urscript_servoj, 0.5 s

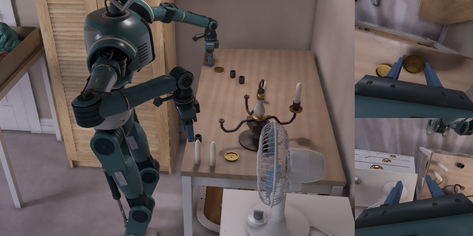R joints 79 95 -73 130 -88 89 -161, 316 -376 1082, 9 2 -100, -29 96 -1, 60. L joints 51 67 -76 38 99 -65 -36, 378 672 846, 0 0 -100, 5 100 0, 54. Torso joints 486. Base. Camera 398 -1610 1940, -8 84 -54, 100 7 -3
servoj([1.3754, 1.6558, -1.2792, 2.2763, -1.5291, 1.5530, -2.8113]) # right
rq_move(115) # right
servoj([0.8917, 1.1755, -1.3324, 0.6693, 1.7364, -1.1329, -0.6274]) # left
rq_move(131) # left
set_torso([0.486])
set_base([0.000, 0.000, 0.0000])

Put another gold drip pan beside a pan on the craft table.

servoj([0.8710, 1.1419, -1.3252, 0.6200, 1.7459, -1.1159, -0.6511]) # left
rq_move(141) # left
set_base([0.000, 0.000, -0.0001])
